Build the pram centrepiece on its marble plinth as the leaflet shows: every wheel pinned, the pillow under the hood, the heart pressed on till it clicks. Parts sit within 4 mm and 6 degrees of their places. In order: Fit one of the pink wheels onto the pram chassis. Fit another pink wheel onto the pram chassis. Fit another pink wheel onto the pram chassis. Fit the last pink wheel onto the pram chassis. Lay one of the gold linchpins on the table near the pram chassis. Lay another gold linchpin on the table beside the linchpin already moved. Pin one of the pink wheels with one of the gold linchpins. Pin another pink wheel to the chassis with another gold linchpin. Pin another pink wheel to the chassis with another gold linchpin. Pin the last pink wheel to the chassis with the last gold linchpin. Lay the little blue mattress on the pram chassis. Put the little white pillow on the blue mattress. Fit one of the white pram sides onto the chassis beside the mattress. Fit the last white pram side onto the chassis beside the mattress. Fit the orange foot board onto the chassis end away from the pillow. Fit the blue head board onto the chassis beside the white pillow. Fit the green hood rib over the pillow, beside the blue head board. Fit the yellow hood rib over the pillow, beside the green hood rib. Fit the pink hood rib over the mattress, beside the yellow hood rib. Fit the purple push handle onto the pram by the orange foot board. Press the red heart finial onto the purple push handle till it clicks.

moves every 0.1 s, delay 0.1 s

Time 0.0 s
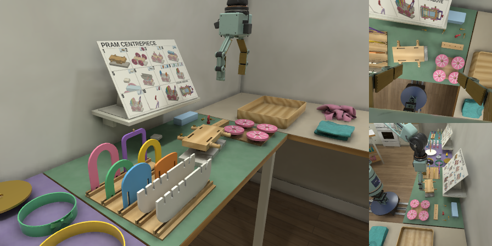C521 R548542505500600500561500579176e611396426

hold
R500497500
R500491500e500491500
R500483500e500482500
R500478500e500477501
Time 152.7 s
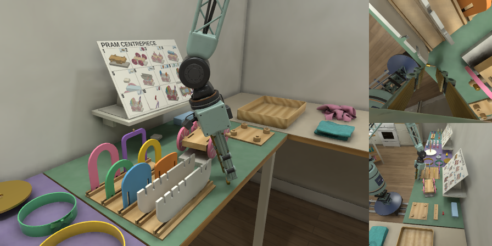C521 R534602427534594505486499599034e544413406

R502495497506493495500
R505499496510487492500
R507499493513483490500
R507499492515481489500
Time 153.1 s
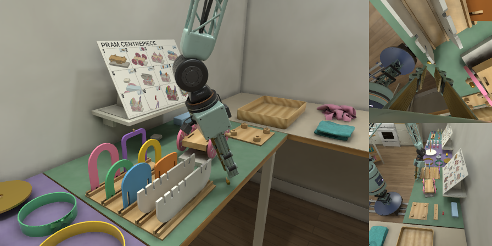C521 R535600425540590519473492596030e541412398

R507499493517480488500
R507500493517480488500
R507499493517480488500
R508499493517479488500
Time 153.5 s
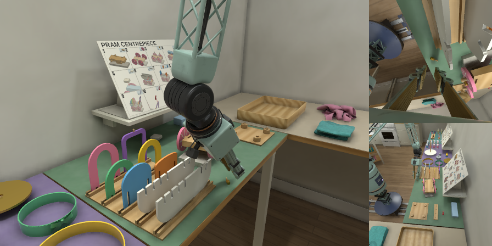C521 R539599422544576548446480582030e531419379

R508499492518479488500
R507499491518479488500
R507499491518479488500
R506500492518479487500
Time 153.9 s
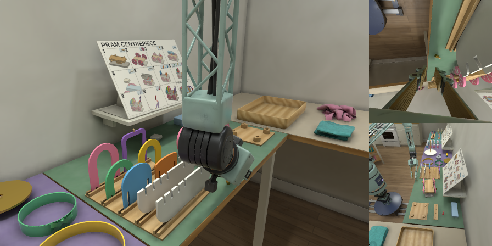C521 R542599419536555575421475556030e520432358

R504502492518479487500
R501505490517479488500
R497506489517479488500
R494508489517479488500
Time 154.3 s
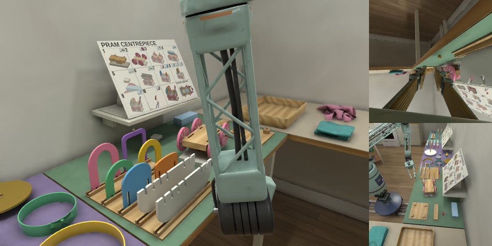C521 R543599416521534592406480529030e512453337

R491511489517480489500
R491510490514482491500
R492510492512485492500
R494510497509489494500
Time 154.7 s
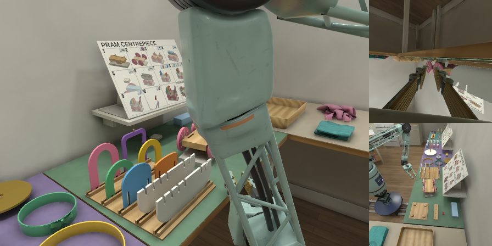C521 R539603411496510599400494497030e507480320

R495513502506493496500
R497512506503496498500
R499510506
R500506503
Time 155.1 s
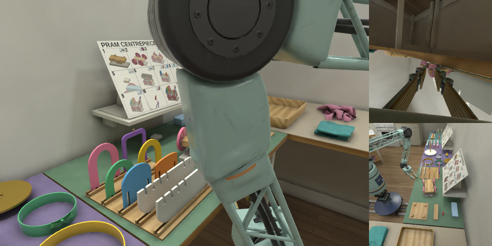C521 R537608412488503599401500488030e505495318

R500502501
hold
hold
hold
R499501502
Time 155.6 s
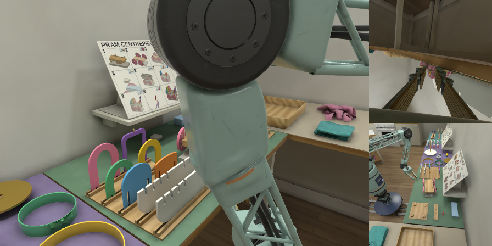C521 R537609413487503599401500487030e505497319

R498502505
R497503509500501500500
R497503511
R497504512500501500500
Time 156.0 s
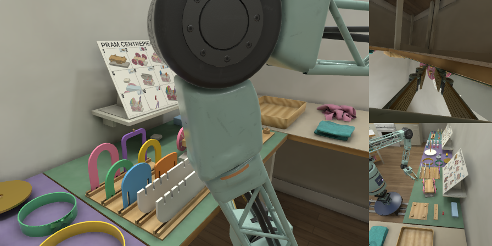C521 R536610415488503599401500488030e504497322

R498504512
R499504510
R499502507
hold
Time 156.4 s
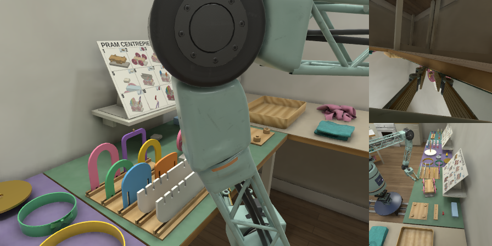C521 R536611419489503599401500489030e503498329

hold
R500502502500499500490
R500502502500499500490
R500501501500500500490
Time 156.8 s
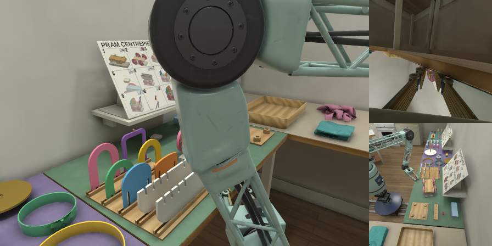C521 R535611420489502599401500489030e503499329

R500501501499500500490
R500501501500500500490
R500501501500500500481
hold
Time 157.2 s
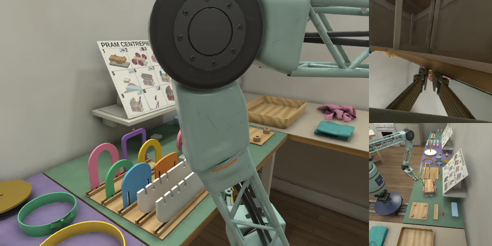C521 R536611420489502599401500489012e503499330

R500501500
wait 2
R500496500
R500490501499500501500
R502487503498502503500
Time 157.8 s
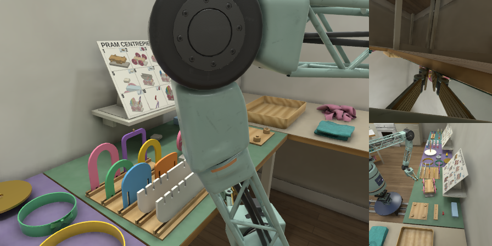C521 R535611420489502599401500489011e503499330

R503489507496505505500
R505488513494510508500
R508486518492514511500
R509484522489517514500
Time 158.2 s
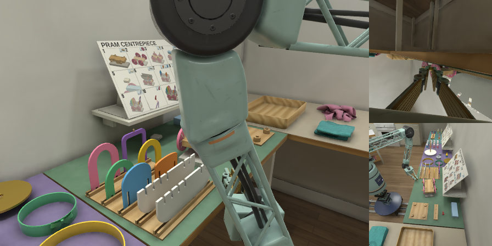C521 R537605423495506600400492495011e503488334

R509484525488518516500
R508484527487519517500
R507484527487519517500
R504484528487518517500
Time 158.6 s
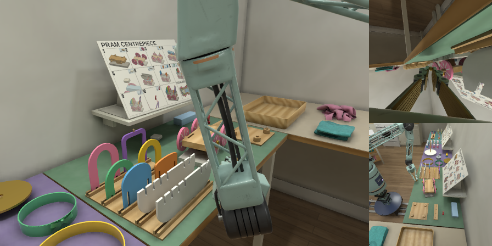C521 R541599433516523596407471522011e507463352

R503486529487518517500
R502486529487518517500
R501486529487518517500
R502486529487518517500
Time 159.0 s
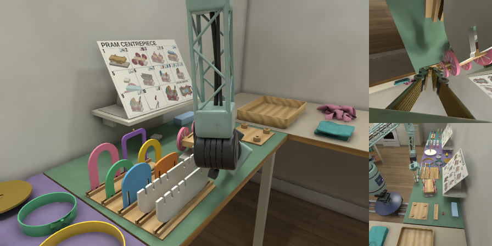C521 R542593445532544584426457552011e519437374

R502486530487518517500
R502487529488518517500
R501488528488517517500
R502488526488517517500
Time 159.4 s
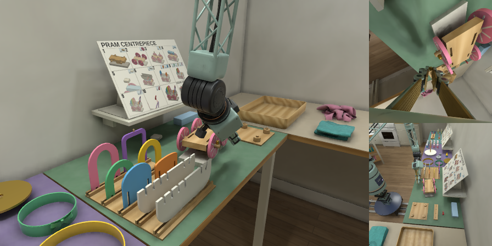C521 R543587457539566564455453576011e536416395

R503489525487518518500
R502491524487518518500
R502492523487517518500
R502493521488517518500
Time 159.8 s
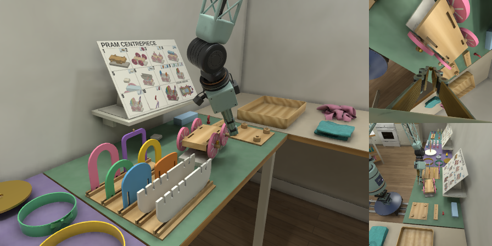C521 R544583468534584542488460591011e555403411

R503493520488517517500
R503495517489516516500
R503496515489515515500
R503497513490513513500
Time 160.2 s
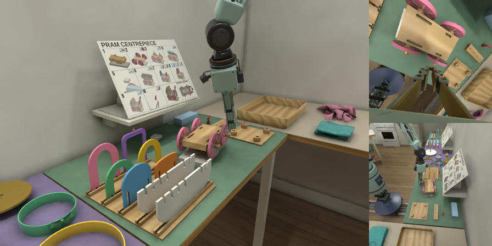C521 R545580476522595523516473595011e572395425

R503498512491511512500
R502499510492510510500
R502499508493509509500
R501504505495507507500
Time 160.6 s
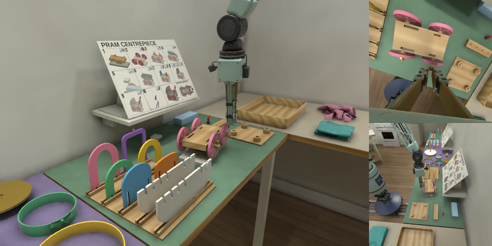C521 R546578482506600507539491592011e584393434

R501509504497505505500
R501511502498503503500
R501511501
R500507499
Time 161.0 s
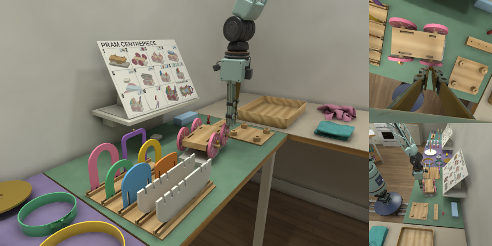C521 R546581484499600502547499588011e587394439

R500503499
hold
hold
hold
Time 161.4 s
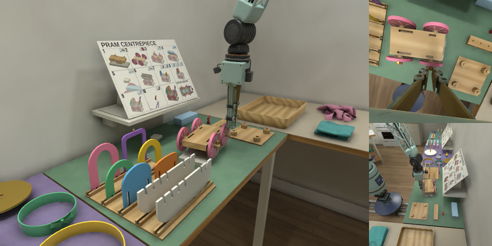C521 R546583484498600501547500588011e586395440

hold
R500502500
R500504500
R500505500
R500505500
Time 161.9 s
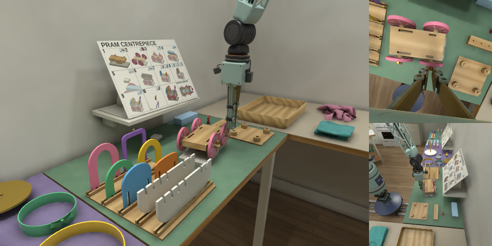C521 R546584484498600501547500588011e586396440

R500505500
R500505500
R500505500
R500505500
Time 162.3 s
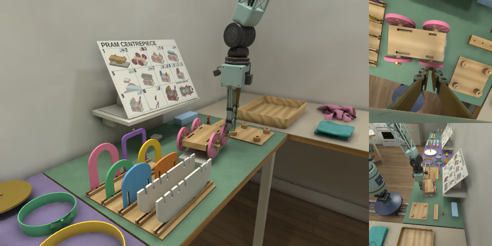C521 R546586484498600501547500588011e585397441

R500505500
R500505500
R500505500
R500505500
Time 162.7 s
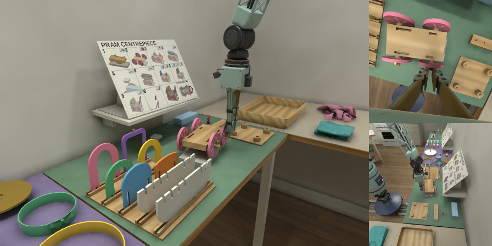C521 R546588484498600501547500588011e584399443

R500505500
R500504500
hold
R500500500
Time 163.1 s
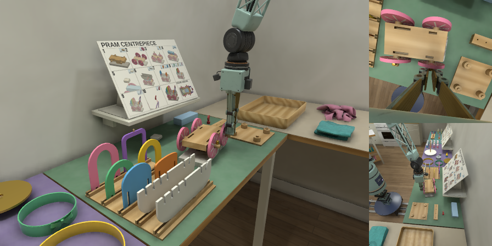C521 R546590484498600501547500588011e584400443

hold
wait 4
R500500500500500500515
R500500500500500501510
hold
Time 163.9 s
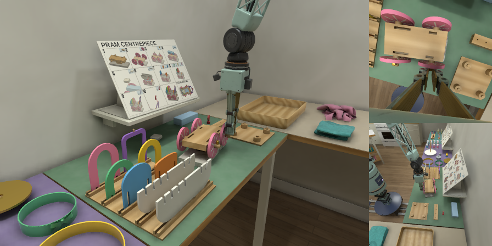C521 R546590484498600501547500588012e584400443

R501500500500500500500
hold
hold
R500494500
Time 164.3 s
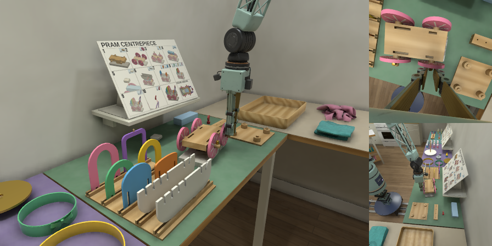C521 R547590484498600501547500588021e584400443

R500488500500500500540
R504481501500499500540
R508480504500498500540
R516480509500495500540
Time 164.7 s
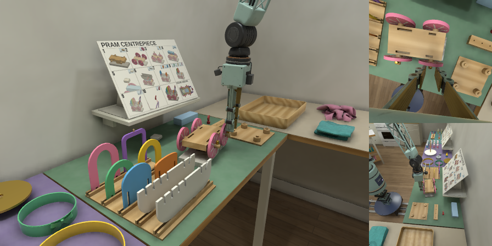C521 R547585484498600502546500589033e586396441

R520482514500493500531
R515487519499491499500
R505491523499490499500
R493496530500487499500
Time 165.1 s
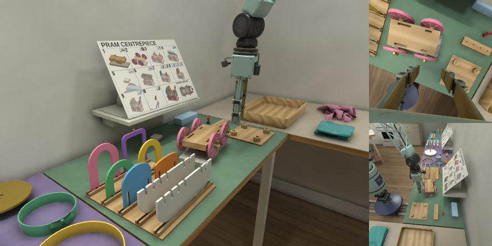C521 R554577491497600501536500593078e594392441

R484500538501485499500
R476503546501482499500
R472504552501479499500
R470502556501478500500
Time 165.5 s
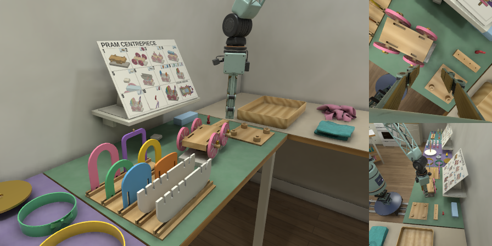C521 R547577508499600500512501599078e592398448

R469503557502477501500
R469504558502477501500
R469504557502477501500
R468503558503477501500
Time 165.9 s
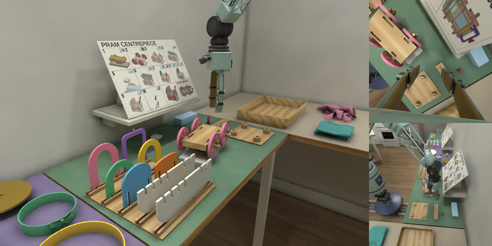C521 R534578532500600498478502598078e587413460

R469503558503477502500
R469504557503477502500
R470507555503478502500
R468511548503480502500
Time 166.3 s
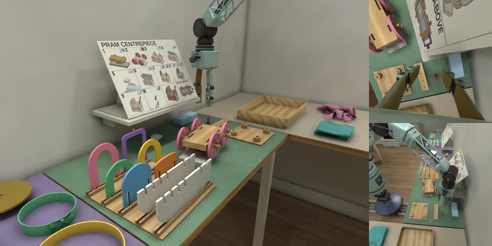C521 R522578556500600497446502584078e581433472

R466517540503482502500
R465524531503485501500
R466527524503487501500
R472528517503490502500
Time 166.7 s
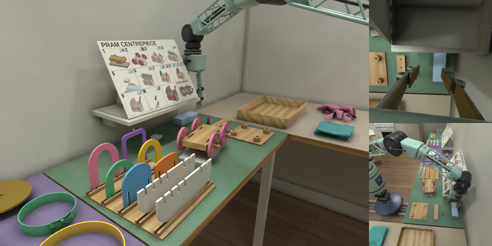C521 R509585571501600497427503568078e574461481

R479527511503494502500
R488522506503497502500
R493516503
R498508501
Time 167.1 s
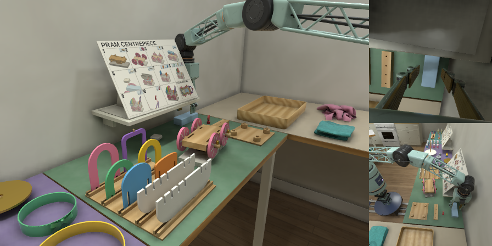C521 R502595576501600499421501562078e569482484

hold
hold
hold
hold
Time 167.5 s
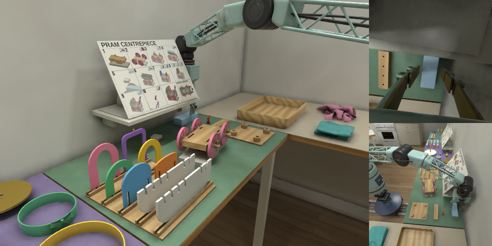C521 R502597576500600500421500562078e569481483

R500502501
R500505501
R501510500
R501512500
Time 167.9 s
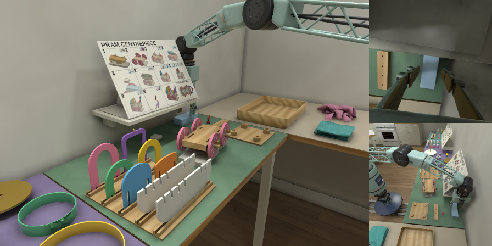C521 R502598576500600500421500562078e569482484

R501514500
R500514500
R500511500
R500506500
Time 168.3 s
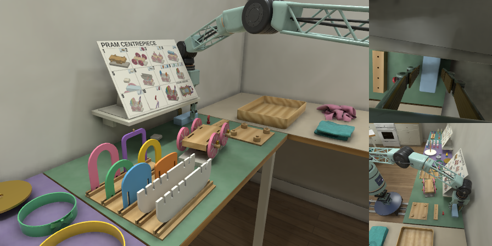C521 R502604576500600500421500562078e569485484

R500502500
hold
hold
R500500500500500500471
hold
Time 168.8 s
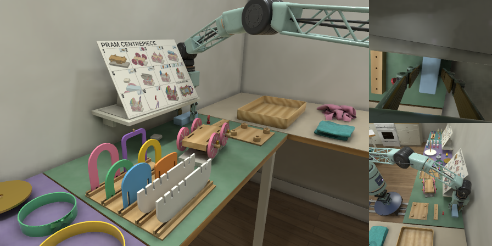C521 R502605576500600500421500562078e569486484

hold
hold
hold
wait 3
R501493500
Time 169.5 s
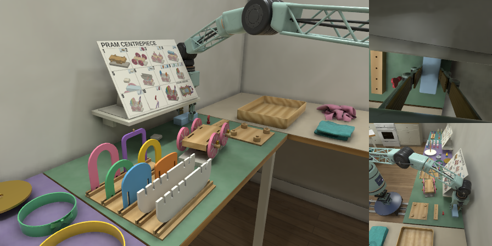C521 R502605576500600500421500562057e569486484

R505486499
R514476495
R523471492
R531462489
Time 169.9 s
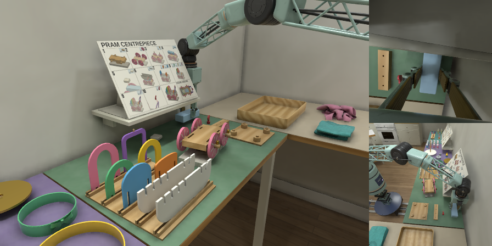C521 R506599574499600501421499562057e570477483

R535457488
R538454486
R540453484
R539454481498499498500
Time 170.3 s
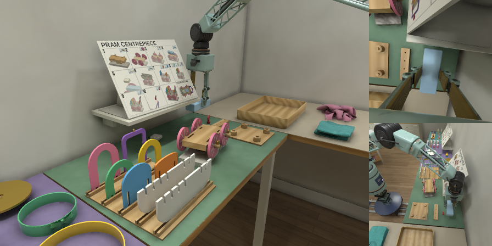C521 R520581569498600502421497562057e580448479

R538455479
R531462475
R523471471497499498500
R511485464497498497500
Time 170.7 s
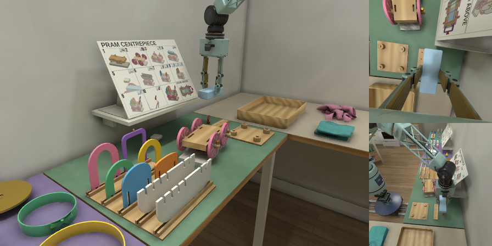C521 R535563559497600503421496561057e590423471

R501496458498497498500
R492505449498497498500
R487510441498497498500
R484513437498496499500
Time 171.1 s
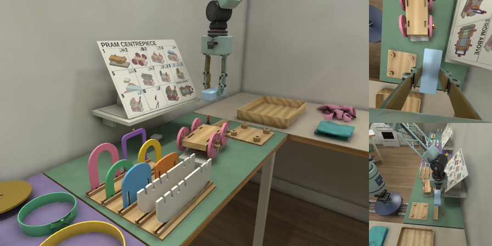C521 R534562540499600501418498558057e591411461

R484513436498496499500
R485513436498496500500
R484513435498496500500
R485513436498496500500
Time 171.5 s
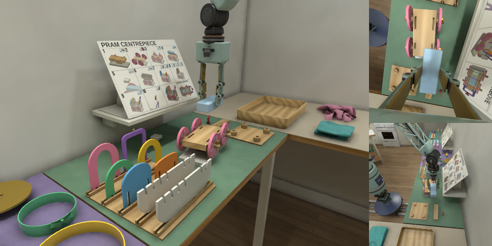C521 R527568513499600502415499553057e585403448

R485512439498496499500
R487511446498496500500
R489509455498497500500
R492510466
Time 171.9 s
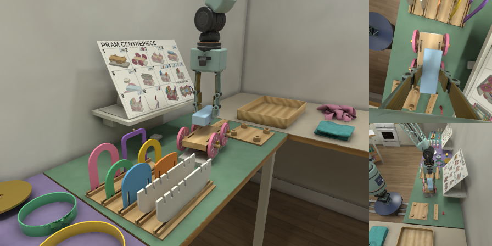C521 R521573488500600502412499548057e578398436

R494513476497499500500
R497515487
R499514495
R499509499
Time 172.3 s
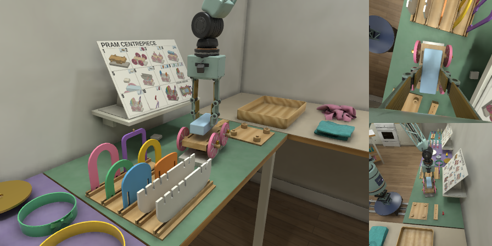C521 R519578479500600500412500547057e573399432

hold
hold
hold
hold
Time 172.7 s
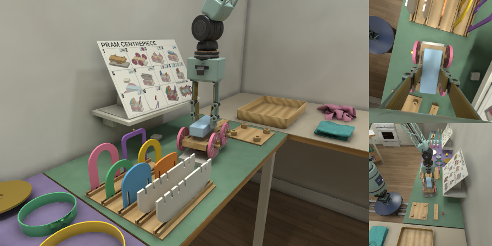C521 R519580479500600499412500547057e572401433

hold
R500502500
R500503500
R500504500
R500505500
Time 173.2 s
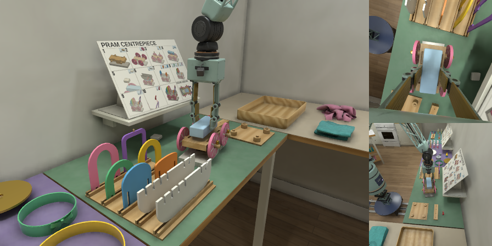C521 R519581479500600499412500547057e572401434

R500505500
R500505500
R500505500
R500505500
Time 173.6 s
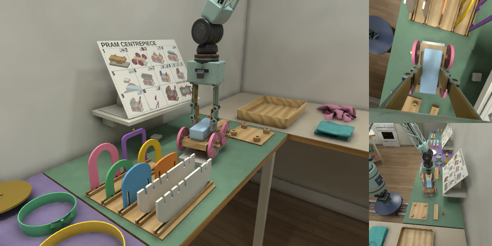C521 R519583479500600499412500547057e571402434

hold
hold
hold
R500500500500500500515
R500501500500500500510
